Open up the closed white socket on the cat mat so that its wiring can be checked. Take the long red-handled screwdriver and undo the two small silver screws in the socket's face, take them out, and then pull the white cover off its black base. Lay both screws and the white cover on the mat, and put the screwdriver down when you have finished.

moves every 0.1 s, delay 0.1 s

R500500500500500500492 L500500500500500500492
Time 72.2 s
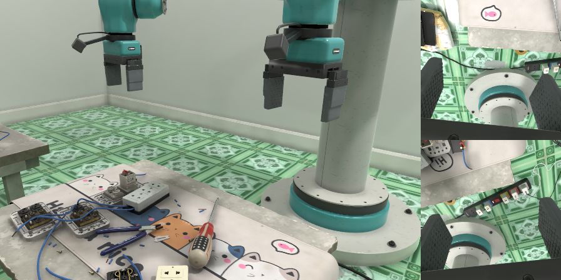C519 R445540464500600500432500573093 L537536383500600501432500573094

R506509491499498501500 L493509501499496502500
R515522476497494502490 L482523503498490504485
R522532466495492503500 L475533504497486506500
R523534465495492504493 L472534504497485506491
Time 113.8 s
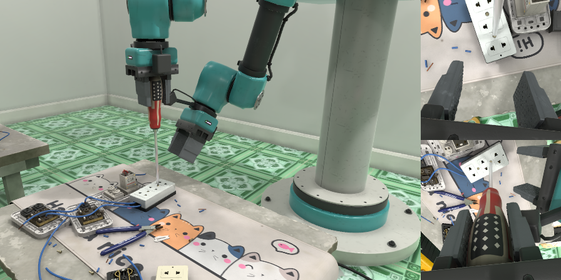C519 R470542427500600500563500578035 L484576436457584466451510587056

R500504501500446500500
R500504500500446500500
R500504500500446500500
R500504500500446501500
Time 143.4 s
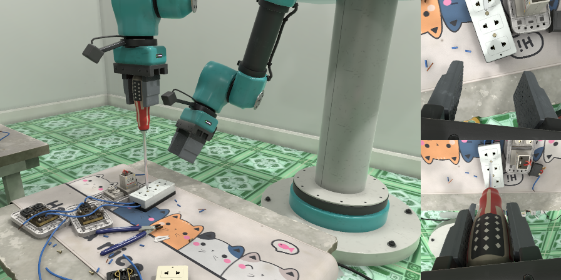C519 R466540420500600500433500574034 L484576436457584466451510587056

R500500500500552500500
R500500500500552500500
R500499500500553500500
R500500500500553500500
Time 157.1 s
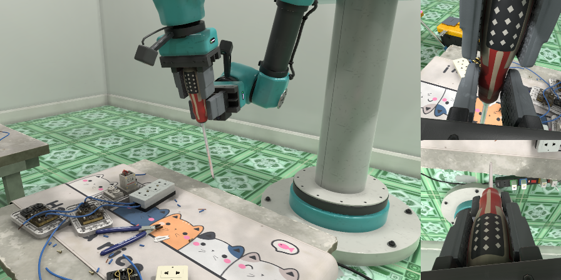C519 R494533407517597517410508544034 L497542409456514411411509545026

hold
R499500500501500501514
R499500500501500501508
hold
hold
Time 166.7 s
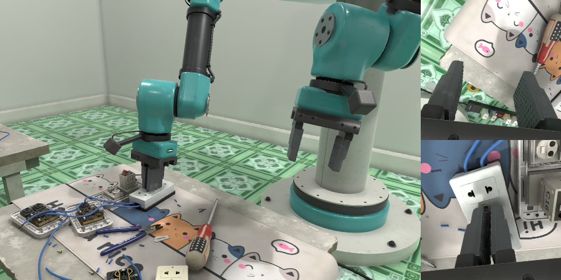C519 R467589424491599489422500562006 L542555377480597485403483516056

hold
R500502500500500500497
hold
hold
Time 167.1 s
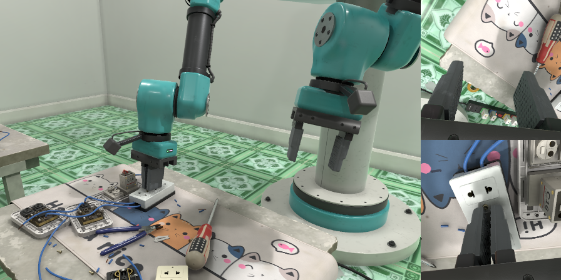C519 R467589424491599490422500562004 L542555377480597485403483516056

hold
hold
hold
R501500500500500500508
hold
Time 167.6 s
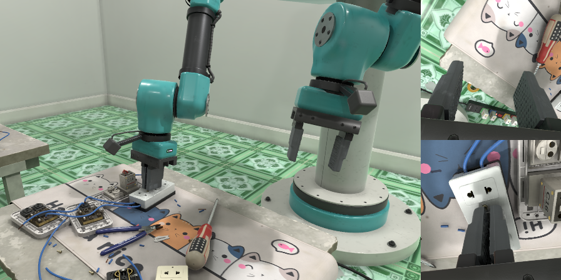C519 R467589424491599490422500562004 L542555377480597485403483516056

R500498500
hold
R500498500
hold
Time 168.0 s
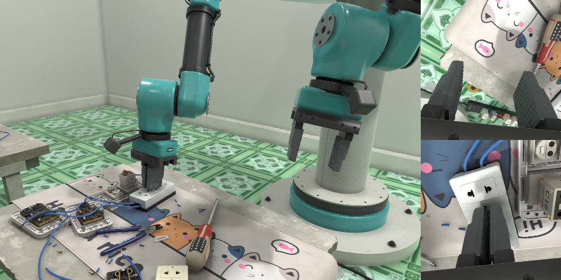C519 R467589424491599490422500562004 L542555377480597485403483516056

hold
hold
R500497500500500500509
R500494500
R500493500
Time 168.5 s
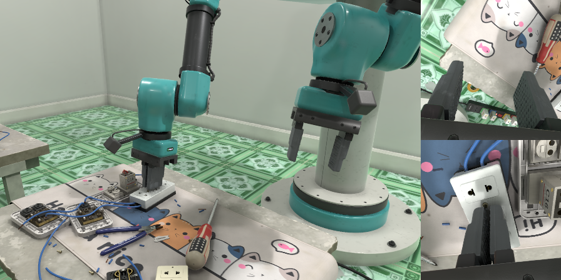C519 R467588424491599490422500562005 L542555377480597485403483516056

R502494500
R508496499
R516499497
R522501496
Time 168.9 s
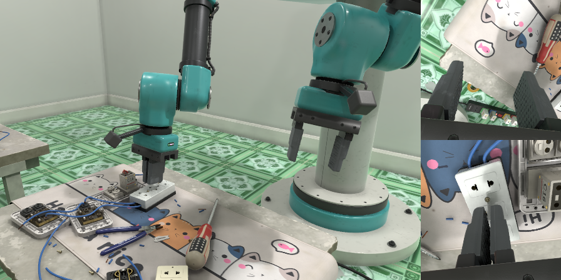C519 R471586423491599490422499562005 L542555377480597485403483516056

R522501495499500500500
R519503496
R516507497
R514511498
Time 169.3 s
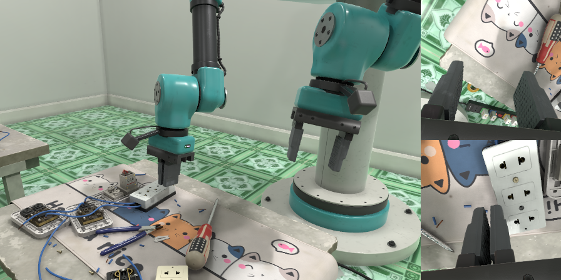C519 R479587422491599489422500562005 L542555377480597485403483516056

R510512497
R509513498
R508512498
R505510499
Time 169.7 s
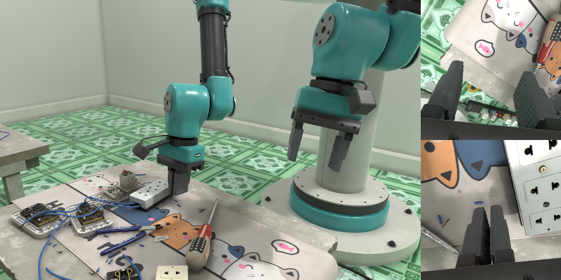C519 R484593421491599489422500562005 L542555377480597485403483516056

R501507500
hold
R500501500
hold
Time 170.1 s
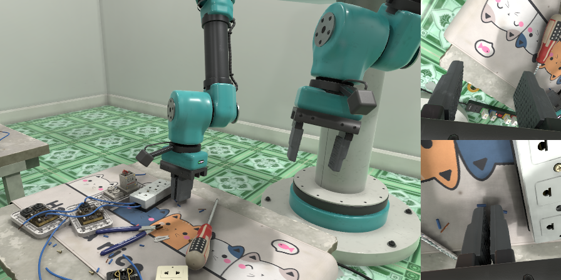C519 R484594421491599489422500562005 L542555377480597485403483516056

hold
R498501498500500500490
R497502496500500500514
R498502497500500500507
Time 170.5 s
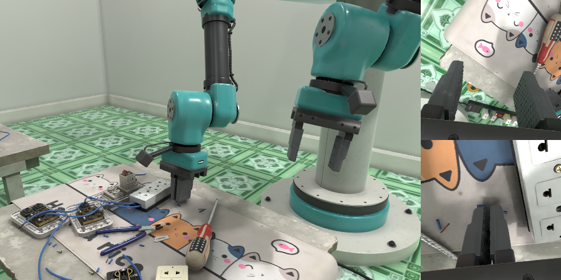C519 R483595420491599489422500562005 L542555377480597485403483516056

hold
hold
hold
hold
R500499500
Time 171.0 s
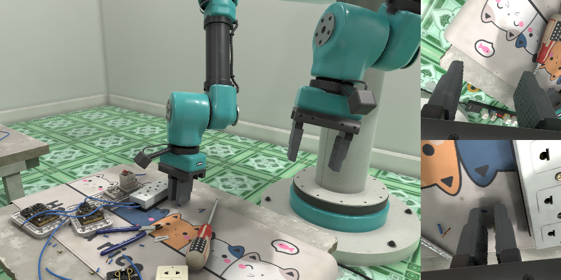C519 R483595420491599489422500562012 L542555377480597485403483516056

R500496500
R499492500
R492484500
R483478499
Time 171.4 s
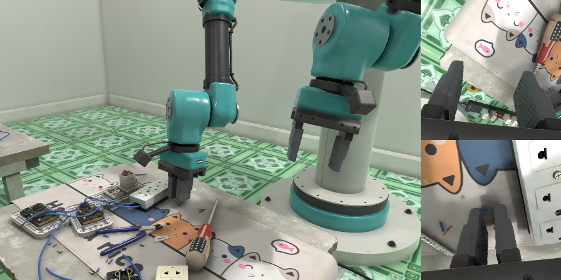C519 R483592420491599489422500562012 L542555377480597485403483516056

R476481497499500501500
R472489496497500503500
R467495496496500504500
R466499496495500504500
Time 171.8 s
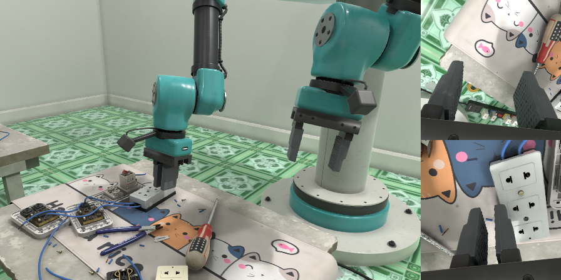C519 R470585418488598485422500562012 L542555377480597485403483516056

R476503496496500503500
R487506498498500502500
R496505499
hold
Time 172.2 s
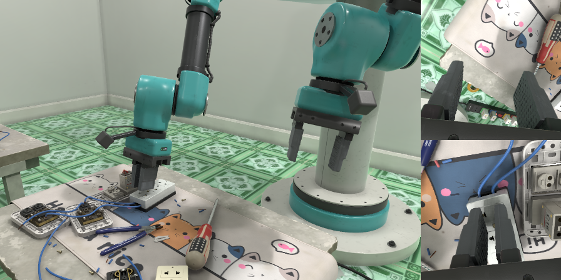C519 R463587417485597481422500562012 L542555377480597485403483516056

hold
hold
R500503500
R501505500499500500500
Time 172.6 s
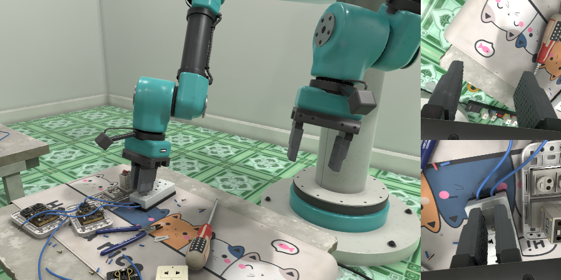C519 R463587417485597482422500562012 L542555377480597485403483516056

R501506499
R500504500
R501503500
hold
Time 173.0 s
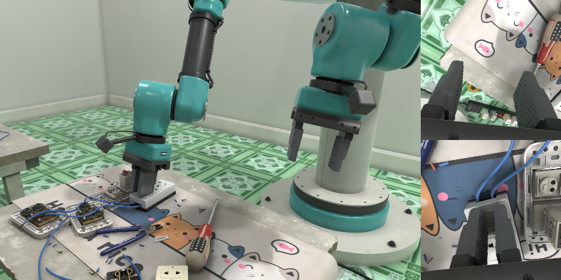C519 R463589417485597481422500562012 L542555377480597485403483516056

hold
R500501500
R500500500
hold
hold
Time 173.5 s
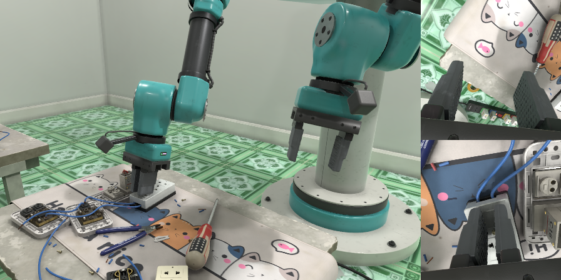C519 R463589417485597481422500562012 L542555377480597485403483516056

hold
R500501500
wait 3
R500500500
hold
R500500501
hold
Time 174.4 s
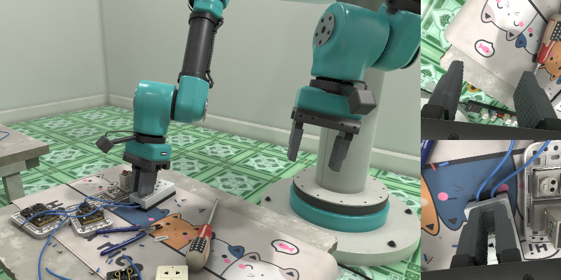C519 R463589417485597481422500562012 L542555377480597485403483516056

R500501500
hold
hold
R500501500500500501495
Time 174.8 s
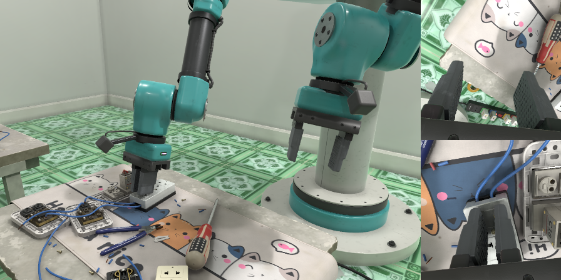C519 R463589417485597481422500562011 L542555377480597485403483516056

hold
R500501500500500500500
hold
R501501500
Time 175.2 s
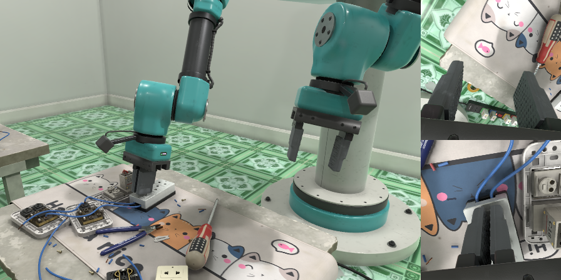C519 R463589417484597481422500562005 L542555377480597485403483516056

hold
hold
R500501500500500500497
hold
